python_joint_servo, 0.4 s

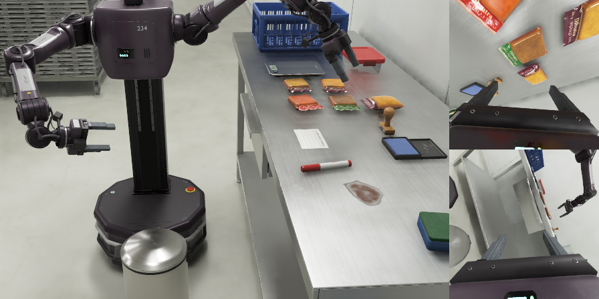R joints 82 29 -99 55 -53 79 132, 551 -53 854, -36 91 -21, 23 31 92, 79. L joints -19 133 -4 66 -64 18 142, 475 718 1035, 18 52 -83, -84 52 14, 110. Torso joints 580. Camera 1960 222 1525, -89 6 -46, 6 100 0
right.servo_j([1.437, 0.512, -1.732, 0.955, -0.929, 1.378, 2.301])
right.gripper.move(0.079)
left.servo_j([-0.336, 2.330, -0.065, 1.156, -1.119, 0.320, 2.484])
left.gripper.move(0.110)
torso.move(0.580)

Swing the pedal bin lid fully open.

right.servo_j([1.051, 0.608, -1.438, 0.958, -0.815, 1.162, 2.211])
right.gripper.move(0.065)
left.servo_j([-0.593, 2.268, 0.044, 0.887, -1.090, 0.229, 2.716])
